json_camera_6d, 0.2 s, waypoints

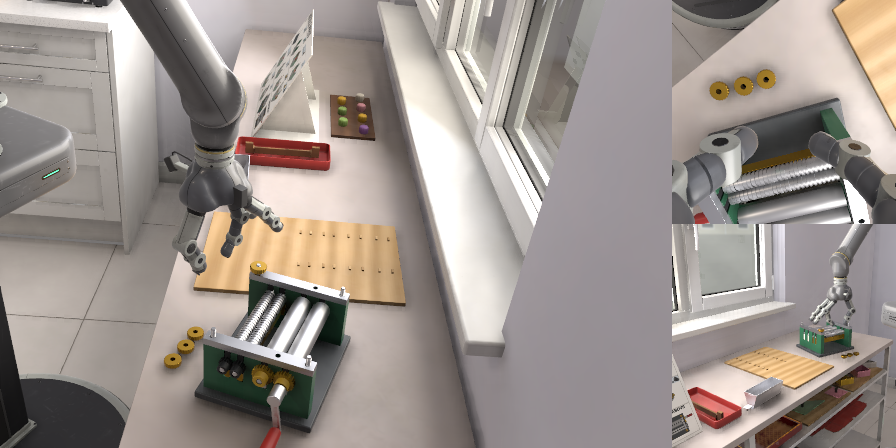R -204 49 1136, -10 84 54, 60 -38 70, 40, tips 0 -33 176, 30 125 157, 0 30 178, -30 125 157. Base. Camera 858, 10 -83 -54
{"arm": {"position": [-0.204, 0.049, 1.136], "rotation": [-0.794, -0.397, 0.461, 0.599, -0.380, 0.704], "gripper": 0.040, "thumb": [0.000, -0.033, 0.176], "index": [0.030, 0.125, 0.157], "middle": [0.000, 0.030, 0.178], "ring": [-0.030, 0.125, 0.157]}, "base": [0.000, 0.000, 0.000]}

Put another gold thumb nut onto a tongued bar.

{"arm": {"position": [-0.216, 0.054, 1.133], "rotation": [-0.975, -0.192, 0.114, 0.199, -0.515, 0.834], "gripper": 0.040, "thumb": [0.000, -0.033, 0.176], "index": [0.030, 0.124, 0.157], "middle": [0.000, 0.030, 0.178], "ring": [-0.030, 0.124, 0.157]}, "base": [0.000, 0.000, 0.000]}
